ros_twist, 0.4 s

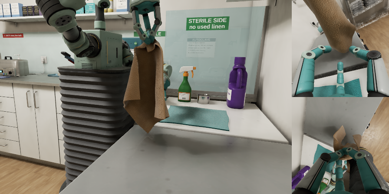R 474 -474 1189, 26 -10 -96, -95 16 -27, 6, tips 0 3 145, 8 8 148, -18 6 144. L 452 -305 986, 10 -95 -31, -99 -11 0, 54, tips 0 35 147, 30 -17 147, -30 -17 147. Camera 655 -1090 1142, -29 93 -21, 95 30 2

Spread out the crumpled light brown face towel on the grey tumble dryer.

right_twist: {linear: {x: -0.004, y: 0.007, z: 0.008}, angular: {x: -0.26, y: 0.11, z: 0.95}}
right_gripper: {position: 0.017}
right_thumb: {thumb_x: 0.000, thumb_y: 0.000, thumb_z: 0.000}
right_index: {index_x: 0.000, index_y: 0.000, index_z: 0.000}
right_middle: {middle_x: 0.000, middle_y: 0.000, middle_z: 0.000}
left_twist: {linear: {x: 0.000, y: 0.000, z: 0.000}, angular: {x: 0.00, y: 0.00, z: 0.00}}
left_gripper: {position: 0.054}
left_thumb: {thumb_x: 0.000, thumb_y: 0.000, thumb_z: 0.000}
left_index: {index_x: 0.000, index_y: 0.000, index_z: 0.000}
left_middle: {middle_x: 0.000, middle_y: 0.000, middle_z: 0.000}
